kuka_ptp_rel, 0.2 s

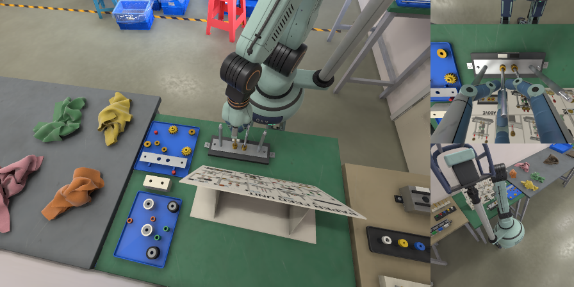R joints 28 -9 134 9 45 -94, 248 -130 903, 0 2 -100, 51 86 2, 10, tips 0 -12 146, 13 7 146, -11 6 146. Torso joints 155. Base. Camera 617 -118 1484, -47 -11 -88, -18 98 -3

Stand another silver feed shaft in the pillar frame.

GRIP(25.0)
SET_thumb({thumb_x 0.0, thumb_y -5.9, thumb_z 0.0})
SET_index({index_x 2.7, index_y 1.6, index_z -0.1})
SET_middle({middle_x -4.8, middle_y 3.5, middle_z 0.0})
